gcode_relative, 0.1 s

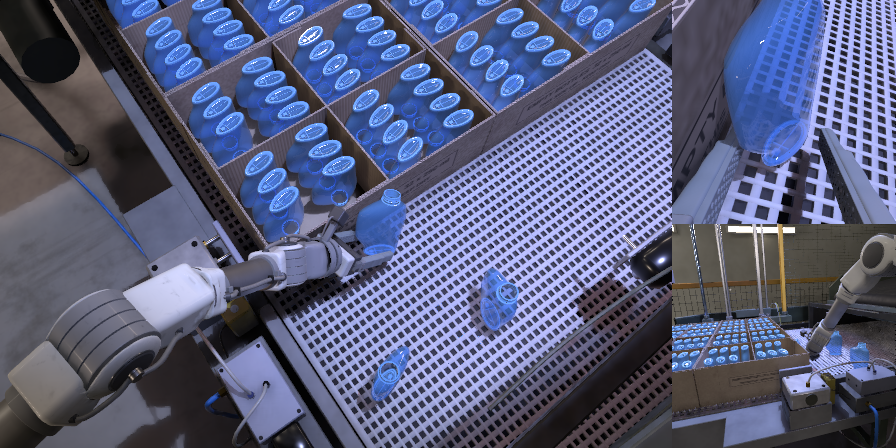R 779 129 640, 73 -1 -68, 16 -97 18, 60. Camera 511 -175 1622, 22 36 -91, 82 -57 -2

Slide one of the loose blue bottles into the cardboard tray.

G91 G1 X4.1 Y-0.1 Z-3.3
